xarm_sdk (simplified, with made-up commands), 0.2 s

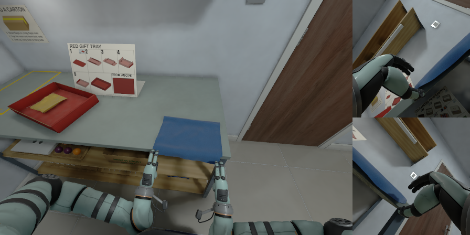R 409 -104 778, 93 0 -37, 37 0 93, 48, tips 12 9 105, 18 70 106, 4 69 105. L 421 143 788, 91 1 -42, -42 0 -91, 48, tips 13 -9 105, 18 -70 105, 3 -70 105. Base. Head 8 36. Camera 177 12 1312, 67 11 -73, 14 -99 -3
right.set_servo_cartesian([409.4, -103.6, 777.8, 111.9, -0.1, 90.0])
right.set_gripper_position(505)
right.move_thumb(12.2, 9.0, 104.7)
right.move_index(17.7, 69.6, 105.5)
right.move_middle(3.8, 69.4, 105.3)
left.set_servo_cartesian([420.6, 142.7, 788.3, -114.9, -0.1, -89.6])
left.set_gripper_position(509)
left.move_thumb(12.5, -8.8, 104.6)
left.move_index(17.7, -69.7, 105.2)
left.move_middle(3.4, -69.6, 105.0)
base.move(0.0, 0.0, 0.0)
head.move(7.9, 36.1)

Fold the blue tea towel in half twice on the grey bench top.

right.set_servo_cartesian([414.1, -102.1, 777.3, 112.0, -0.1, 90.0])
right.set_gripper_position(508)
right.move_thumb(12.3, 8.8, 104.7)
right.move_index(17.7, 69.7, 105.5)
right.move_middle(3.8, 69.6, 105.4)
left.set_servo_cartesian([426.4, 144.6, 787.2, -114.9, -0.1, -89.6])
left.set_gripper_position(510)
left.move_thumb(12.6, -8.6, 104.6)
left.move_index(17.7, -69.8, 105.2)
left.move_middle(3.4, -69.5, 105.1)
base.move(-0.1, -0.1, 0.0)
